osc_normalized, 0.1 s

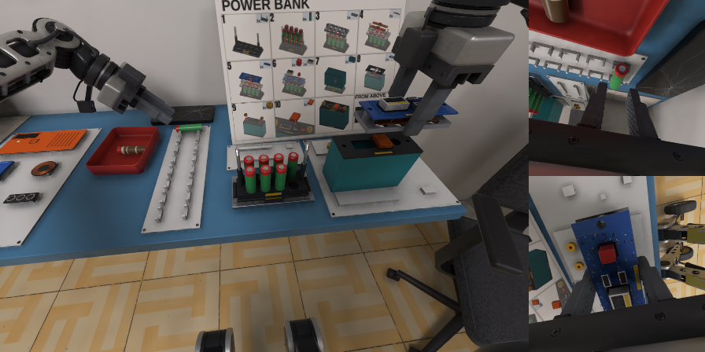R 380 -251 153, 0 0 -100, -100 -1 0, 50. L 587 176 57, 1 -68 -73, 100 1 0, 26. Base. Camera 118 -9 330, 67 -7 -74, -11 -99 0

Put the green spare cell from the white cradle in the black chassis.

[0.000, 0.000, 0.000, 0.000, 0.000, 0.000, 0.27, 0.002, 0.001, -0.054, 0.000, 0.000, 0.000, 0.53, 0.000, 0.000, 0.000]
